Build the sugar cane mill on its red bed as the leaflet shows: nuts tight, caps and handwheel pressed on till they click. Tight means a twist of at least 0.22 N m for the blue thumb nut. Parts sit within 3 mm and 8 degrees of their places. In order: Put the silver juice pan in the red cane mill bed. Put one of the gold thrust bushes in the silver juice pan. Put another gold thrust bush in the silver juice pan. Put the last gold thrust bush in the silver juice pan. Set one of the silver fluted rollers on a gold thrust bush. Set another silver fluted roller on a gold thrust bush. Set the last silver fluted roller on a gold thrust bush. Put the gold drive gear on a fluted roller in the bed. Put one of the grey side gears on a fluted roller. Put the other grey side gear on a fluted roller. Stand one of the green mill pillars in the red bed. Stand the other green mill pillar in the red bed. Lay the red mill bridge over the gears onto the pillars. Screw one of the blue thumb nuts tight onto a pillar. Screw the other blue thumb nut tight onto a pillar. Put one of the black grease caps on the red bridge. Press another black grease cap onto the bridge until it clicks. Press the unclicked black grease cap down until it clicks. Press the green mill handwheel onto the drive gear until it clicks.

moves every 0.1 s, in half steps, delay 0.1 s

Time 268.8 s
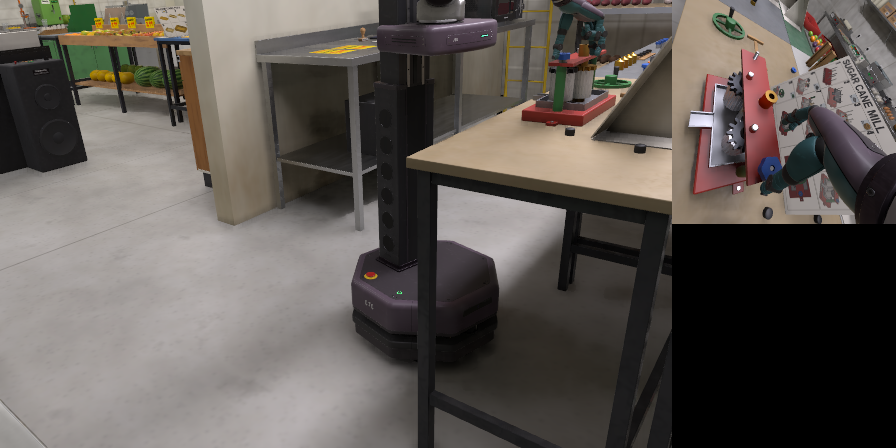C523 R643546603502600497596499529095t522489623i524599625m506599625r490540566l479539559e530493607

R522500537t502505501
R533500525t496503501
R540500510t492501500
R536498494t492501500
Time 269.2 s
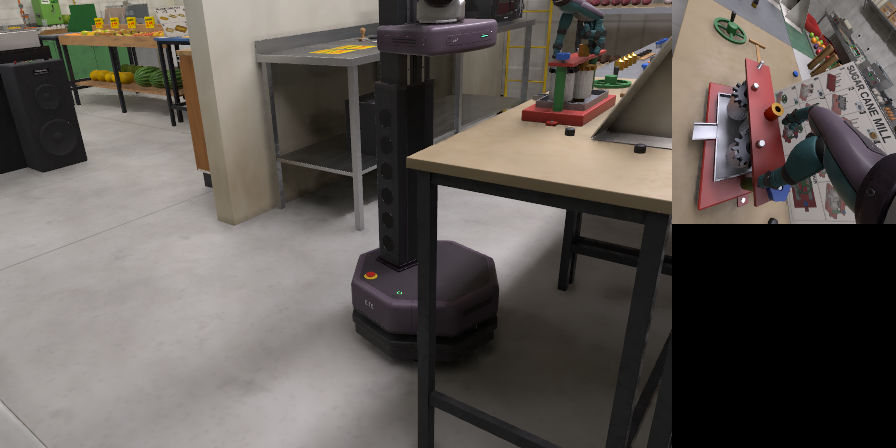C523 R648546607501600497596500528090t522494624i524599625m506599625r490540566l479539559e534490605

R529498477t493501500e533510483
R517498465t491501500
R502498456t488500500
R492500458t486496499
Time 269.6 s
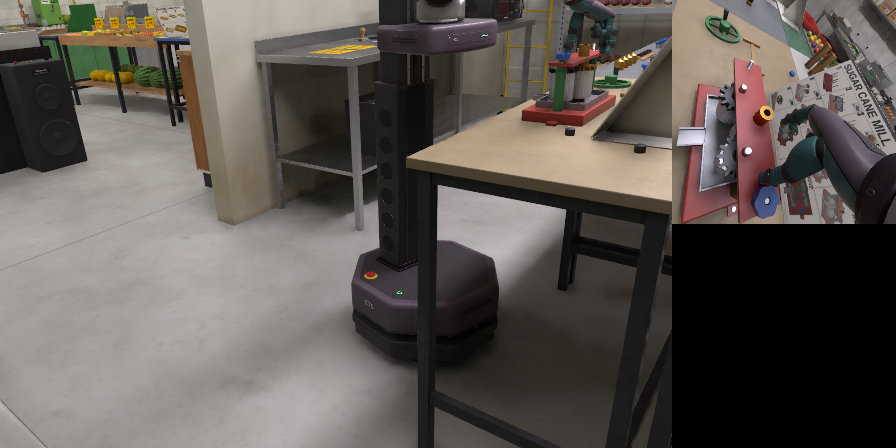C523 R652546603501600497596500528083t519501626i524599625m506599625r490540566l479539559e538491603

R499500466t489493498
R505498472t492489497
R495496476t500495499
R471498475t505499500
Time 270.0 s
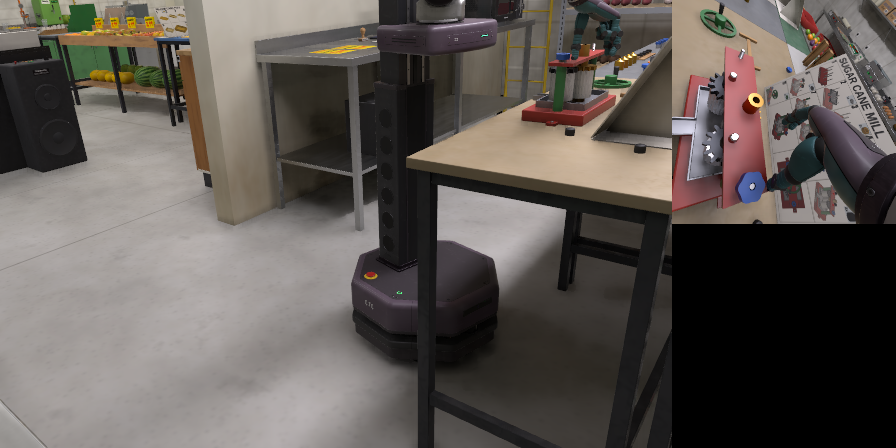C523 R652546598501600497596499528091t509493624i524599625m506599625r490540566l479539559e539492602

R445498486t506501501e455516520
R436498505
R437498529
R446498538
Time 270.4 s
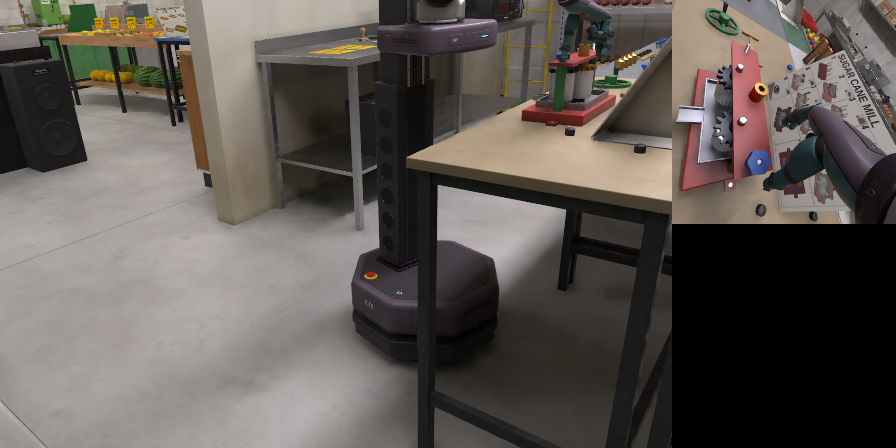C523 R643546597502600497596499528090t514494625i524599625m506599625r490540566l479539559e530494607

R455498528
R466498511t500507500i500492500m500491500
R472498499t500511500i500488500m500488500
R478498495t500510500i500489500m500488500
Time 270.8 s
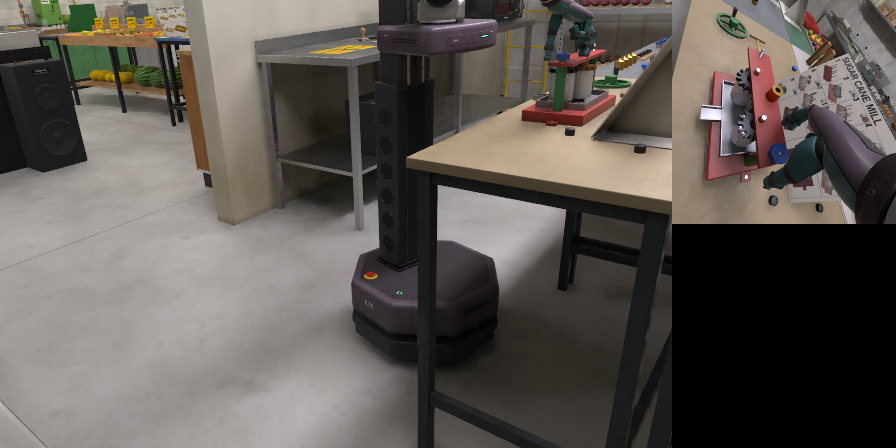C523 R636545600502600497596499528076t515500625i524592626m506591625r490540566l479539559e524494611

Rt500509499i500489500m500488500
Rt500510500i500488500m500488500
R498500502t500510500i500488500m500488500
R500502502t500511500i500488500m500488500
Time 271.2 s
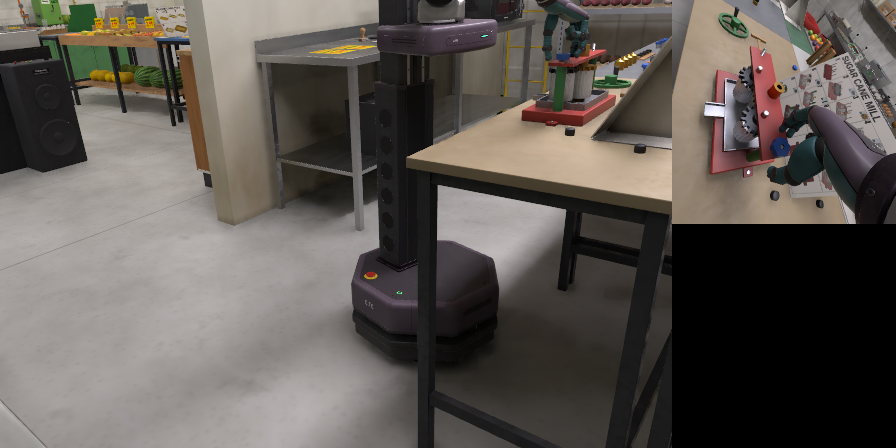C523 R635545599502600497596499528050t515512625i524577626m506577625r490540566l479539559e523494611

Rt500510500i500488500m500488500
Rt500510500i500488500m500489500
Rt500510500i500497500m500500499
Rt500505500i499497499m500498499
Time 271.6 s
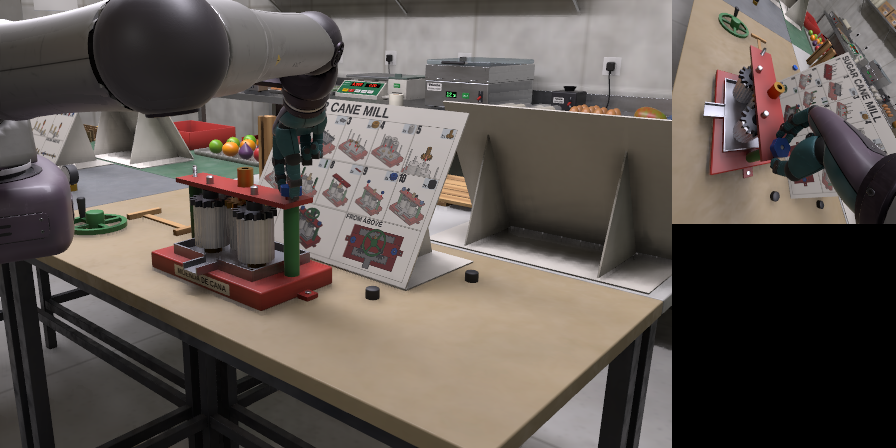C517 R486559490503600502476499597029t515523625i524567626m506567626r490540566l479539559e469507378

Rt501507498i499493498m500494498r500500499l500500499
Rt502516495i498487496m499488496r500500497l500500497
R498500498500520500500t503524492i498482495m499484494e490488488
R498500496500550500500t503524492i497484495r500500497
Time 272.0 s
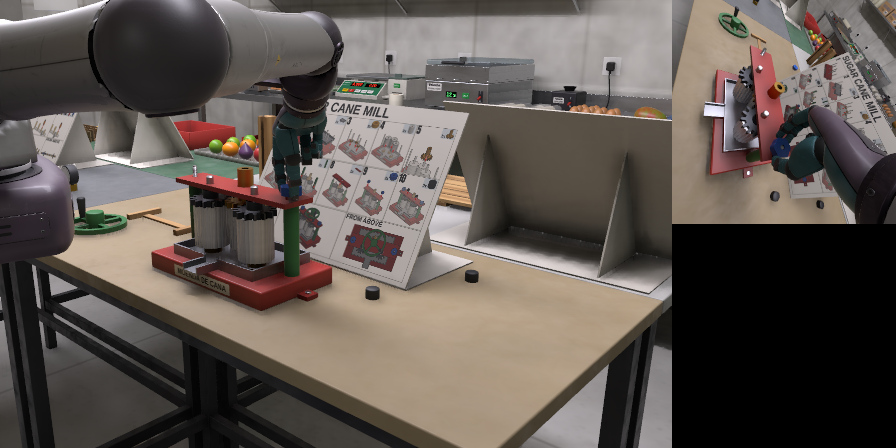C517 R486559490503600501478499597026t515525624i524566625m506566625r490540563l479539557e469507378

R498498496500574500500t503526491i497483495m500484494r500500497l501501498e468416486
R498498496500586498500l501501498e464384498
R498498498500588498500r500500497l501501498
R498498498500588500500r500500497l500500498e472368536
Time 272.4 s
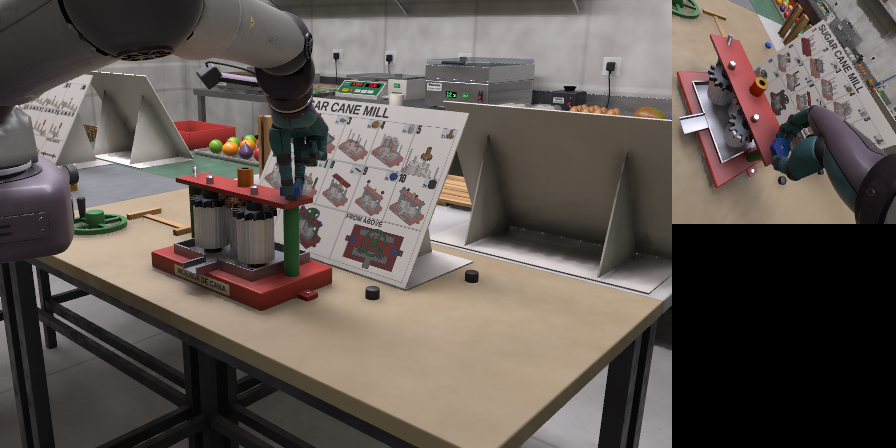C517 R486559490504600500523500597025t515526624i524567626m507566625r490540561l479540555e464490377

R498500496500588500500e482388550
R498500496500590500500i497482494r500501497l500500498
R498500496500590498500e512446562
R498498496500592498500
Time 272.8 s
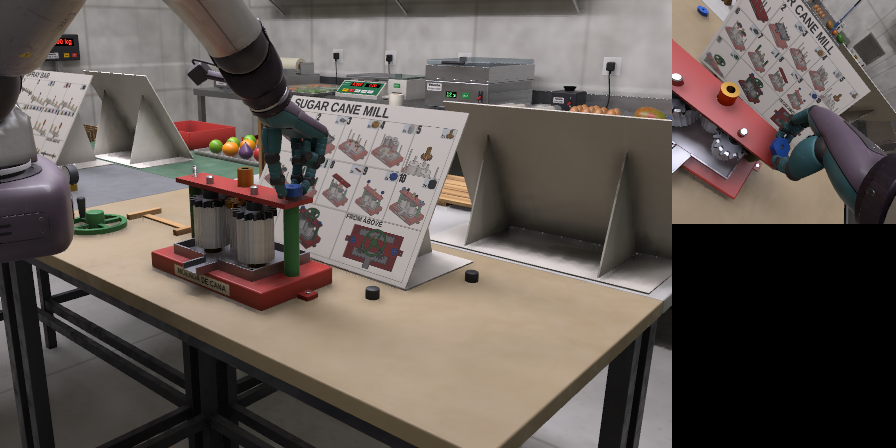C517 R486559490503600498567500574025t515526624i524567626m507566625r490541557l479540552e462475386

R498498496500592498500t502525492r499501499l500501499
R498498496500592500500
R498498498500590500500e534478598
R498498496498590500500r500502499
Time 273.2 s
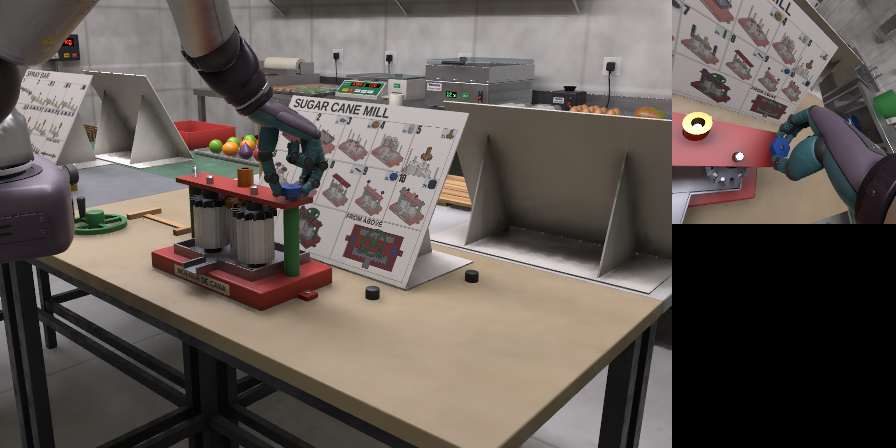C517 R486559490501600497595500530025t515526624i524566626m507566625r490541556l478541551e467470400

R498498496498592500500e532492604
R498498496498592500500
R498498496498592500500e526504596
R496498496498590500500
